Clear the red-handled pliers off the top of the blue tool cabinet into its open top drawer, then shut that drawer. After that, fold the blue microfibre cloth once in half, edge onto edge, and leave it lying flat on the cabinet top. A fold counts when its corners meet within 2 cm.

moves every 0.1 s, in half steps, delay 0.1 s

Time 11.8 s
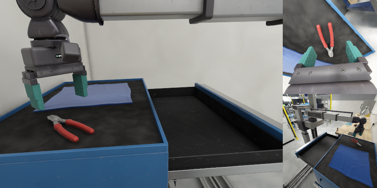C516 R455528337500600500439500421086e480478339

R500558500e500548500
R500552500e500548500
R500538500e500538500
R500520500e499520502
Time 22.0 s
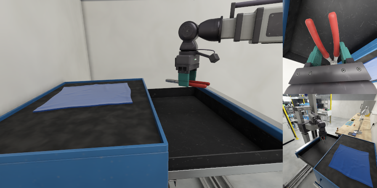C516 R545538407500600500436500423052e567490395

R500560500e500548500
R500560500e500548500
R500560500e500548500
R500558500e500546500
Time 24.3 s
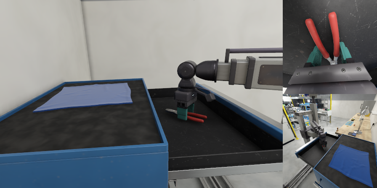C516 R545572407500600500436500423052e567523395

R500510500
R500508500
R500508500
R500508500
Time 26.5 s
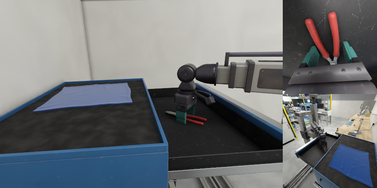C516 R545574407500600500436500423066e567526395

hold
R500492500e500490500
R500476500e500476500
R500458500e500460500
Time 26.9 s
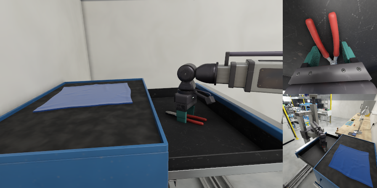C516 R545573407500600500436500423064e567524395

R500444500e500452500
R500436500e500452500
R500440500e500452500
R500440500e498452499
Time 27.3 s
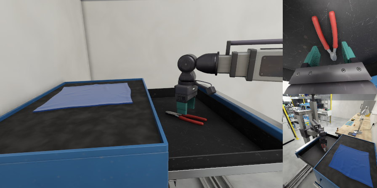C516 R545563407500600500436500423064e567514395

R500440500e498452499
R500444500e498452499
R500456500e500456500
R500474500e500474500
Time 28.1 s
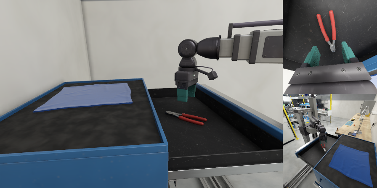C516 R546552408499600500437499422064e568503396

R575500560502474511460
R588498572502468514500
R589498585503466512500
R584498594505466514500
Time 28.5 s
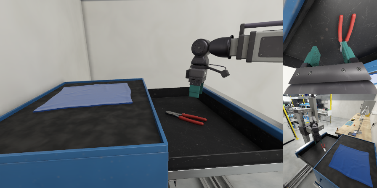C516 R562552421490600499455494411064e586503406

R585498597505466514500
R588498592508466513460
R596496585508468513460
R602496577508468513460
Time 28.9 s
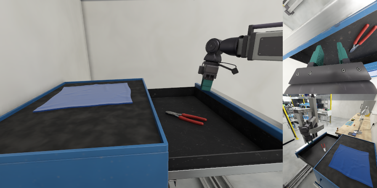C516 R579551440480598498478494403031e603503419

R608494569508466513500
R606496558510468513500
R591496546510474510500
R566496535507480508500
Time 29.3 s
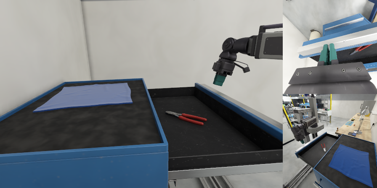C516 R598550451472596498498498400000e617503427

R534498521505488504500
hold
R502500501
hold
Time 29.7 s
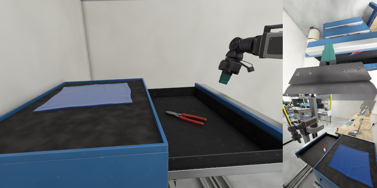C516 R604550454469595499505500400000e625503431

hold
R500506500
R500518500e500518500
R500536500e500534500
R500550500e499544502
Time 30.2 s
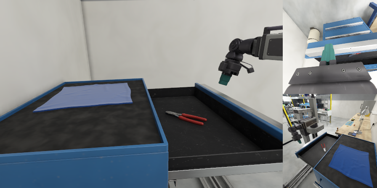C516 R604552454469595499505500400000e625505431

R500558500e497550500
R500556500e499548502
R500548500e502548501
R500534500e502534501
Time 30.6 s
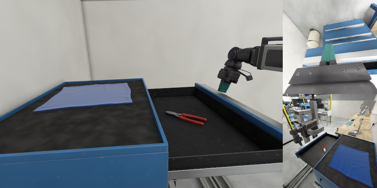C516 R604563454470595499505500400000e625517431

hold
hold
hold
R481500498
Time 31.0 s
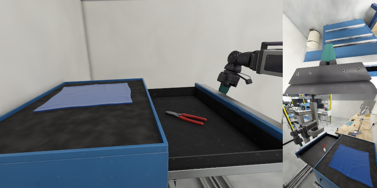C516 R604565454469595499505500400000e625519431

R461500498
R454500498
R458500499
R454500498
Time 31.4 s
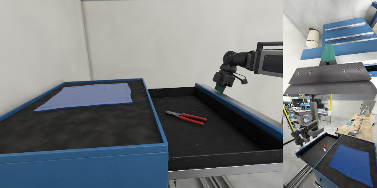C516 R597565454470595499505500400000e619519431

R441500498
R427500497
R421500495
R415500496
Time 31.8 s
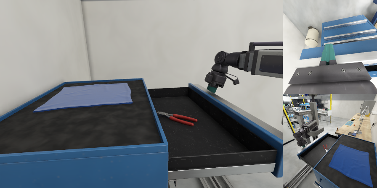C516 R586565453470595499505501400000e612519431

R415500496
R415500496
R417500497
R417500497
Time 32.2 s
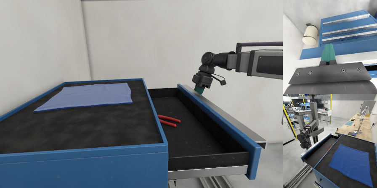C516 R569565452470595499505500400000e598519432

R418500496
R415500496
R415500496
R415500496
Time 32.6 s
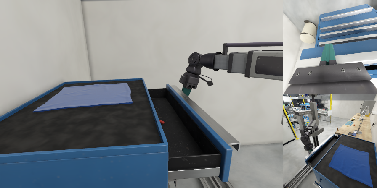C516 R550565452470595499505501400000e580519433

R418500496
R418500496
R420500497
R427500497
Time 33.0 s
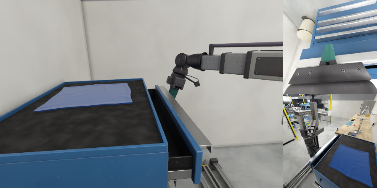C516 R534565451470595499505501400000e566519434

R440500497
R454500498
R467500497
R481500498
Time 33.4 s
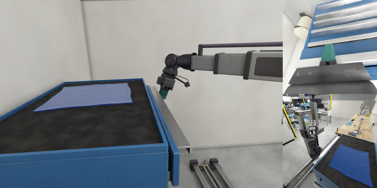C516 R524565450470595499505500400000e557519434

hold
hold
R498500499
R494500501
R490500500
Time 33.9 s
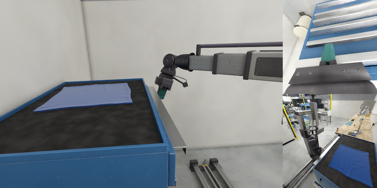C516 R523565450470595499505500400000e556519434

R487500500
R487500500
R488500499
R490500500
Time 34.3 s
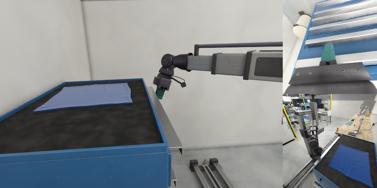C516 R520565450470595499505500400000e554519434

R491500498
R493500500
R493500500
R493500500
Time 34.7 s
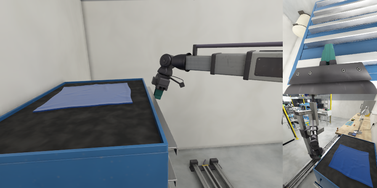C516 R518565450469595499505500400000e552519434

R493500500
R493500500
R493500500
R490500500
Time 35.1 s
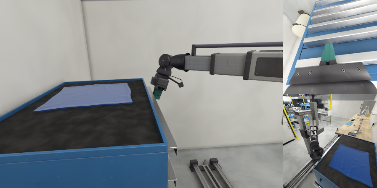C516 R517565450470595499505500400000e551519434

R488500499
R498500499500500500500
hold
hold
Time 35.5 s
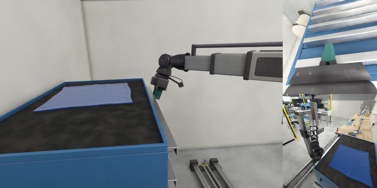C516 R517565450470595499505500400000e551519434

hold
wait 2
R510500500499500502500
R522500501
R530500503
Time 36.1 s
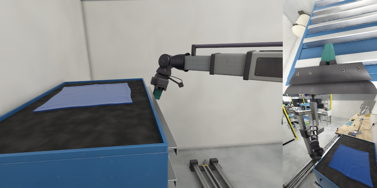C516 R518565450470595498505500400000e553519434

R530500503
R520500500
hold
R500500500
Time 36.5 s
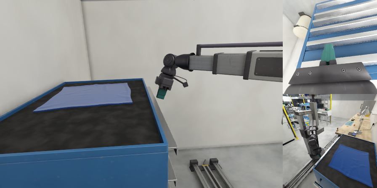C516 R523565450469595498505500400000e557519434

hold
hold
R500496500
R500486500e501486498
R500470500e501470498
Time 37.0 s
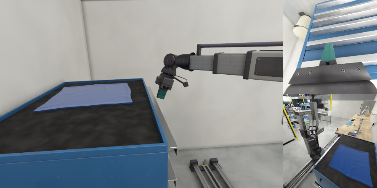C516 R523564450469595498505500400000e557518434

R500454500e503458500
R500440500e506452499
R500438500e506452499
R500440500e504452498
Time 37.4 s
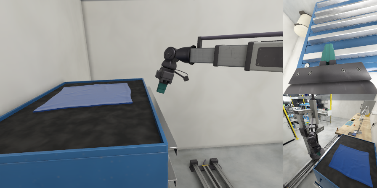C516 R523556450468595498505500400000e557511434

R500442500e501452498
R500440500e501452498
R500440500e501452498
R500442500e501452498
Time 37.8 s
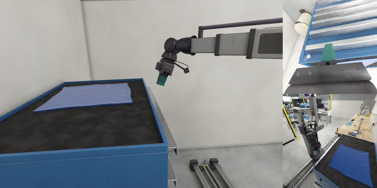C516 R523545450468595498505500400000e557498434

R500452500e497452500
R500466500e496466499
hold
hold
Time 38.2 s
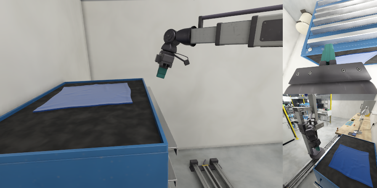C516 R523538450469595498505500400000e557491434

hold
hold
hold
R474502508501498496534
R445506516500496490500
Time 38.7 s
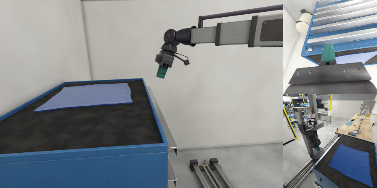C516 R523538450469595498505500400000e557491434

R412508526498494483500
R397508533499494479500
R386508534500494477500
R386506534499494479500
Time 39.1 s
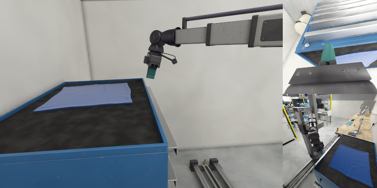C516 R508539455479598497508499400000e538491441

R387504533497494478500
R393502532497494480500
R409502527498494483500
R433500519500496487500
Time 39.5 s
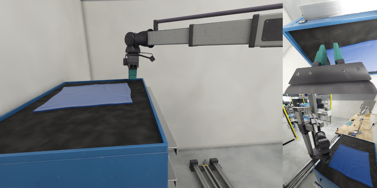C516 R486540461495600495512495401027e509491450

R464500511
R486500505
R500500500
hold
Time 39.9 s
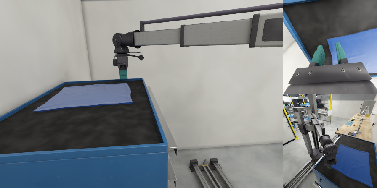C516 R477540464501600495514494401034e497492453

hold
R504500495
R507500490
hold
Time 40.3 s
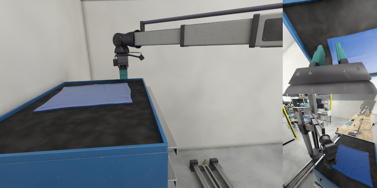C516 R477540464501600495514495401034e497491453

R502500497
hold
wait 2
R500502500
hold
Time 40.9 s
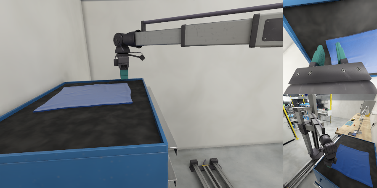C516 R478540463501600495514495401034e498491452

R500504500
R500506500
R500508500
R500508500
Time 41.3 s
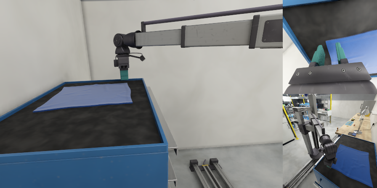C516 R478541463501600495514495401034e498492452

R500508500
R500510500
R500510500
R500512500
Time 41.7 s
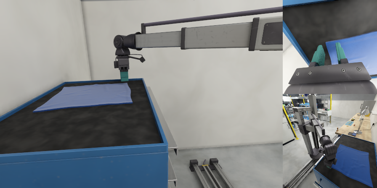C516 R478543463501600495514495401034e498494452

R500510500
R500510500
R500510500
R500510500
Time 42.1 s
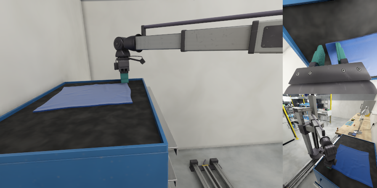C516 R478545463501600495514495401034e498497452

R500510500
R500508500
R500506500
R500504500
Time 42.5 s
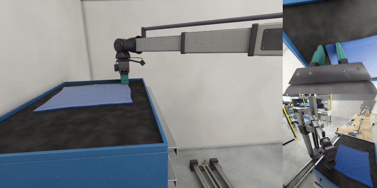C516 R478547463501600495514495401034e498498452

R500504500
R500500500
hold
hold
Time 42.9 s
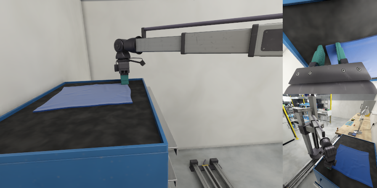C516 R478547463500600494514494401034e498498452

hold
hold
R500500500500500500492
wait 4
R499500502500500500497
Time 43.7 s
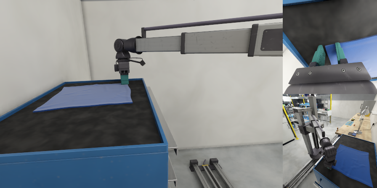C516 R478547462500600494514494401028e498498452

hold
hold
R500500500503500500490
R501500496503500500490
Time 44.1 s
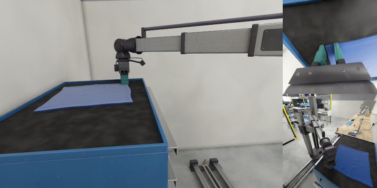C516 R478547462500600494514494401025e498498452

R500500493500500500492
R500500490500500500500
R500500490500500500492
R501500488500500500493
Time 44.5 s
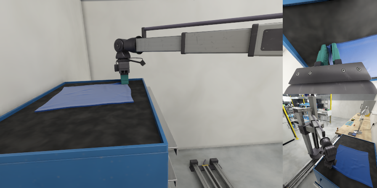C516 R478547461500600494514494401013e499498451

R502502491
R500502490
R500502490
hold
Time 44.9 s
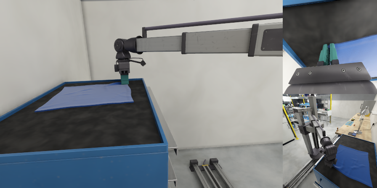C516 R478547460500600494514494401006e499498449

hold
hold
R500502497517500500500
R500500497533500503500
